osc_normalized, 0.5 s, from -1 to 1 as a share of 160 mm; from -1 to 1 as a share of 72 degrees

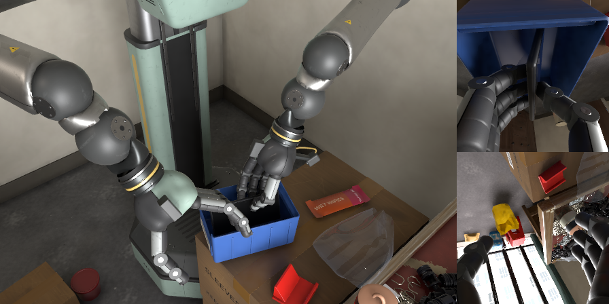R 552 -362 174, 51 31 -80, 6 92 39, 99, tips 0 -59 145, 23 57 146, 0 57 147, -23 58 147. L 463 -185 79, -5 -41 -91, 88 -44 15, 2, tips 0 11 144, 23 -9 146, 0 -9 146, -23 -8 147. Camera 859 -576 711, -57 47 -67, 64 77 -1

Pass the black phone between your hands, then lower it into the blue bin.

[0.000, 0.000, 0.000, 0.000, 0.000, 0.000, -0.58, 0.000, 0.000, 0.000, 0.000, 0.000, 0.000, 0.000, 0.000, 0.000, 0.000, 0.000, 0.000, 0.012, -0.004, -0.166, 0.000, 0.000, 0.000, 1.00, 0.000, 0.000, 0.000, 0.000, 0.000, 0.000, 0.000, 0.000, 0.000, 0.000, 0.000, 0.000]
